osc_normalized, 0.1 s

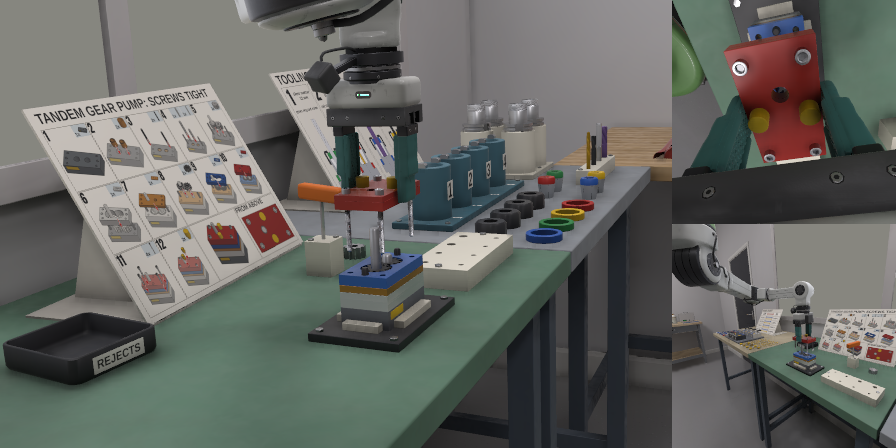R 655 -231 997, 0 0 -100, 92 -39 0, 58. Base. Camera 612 724 1169, 10 -97 -21, -99 -8 -6

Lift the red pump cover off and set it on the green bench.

[0.012, -0.007, 0.000, 0.000, 0.000, 0.000, -0.02, 0.000, 0.000, 0.000]
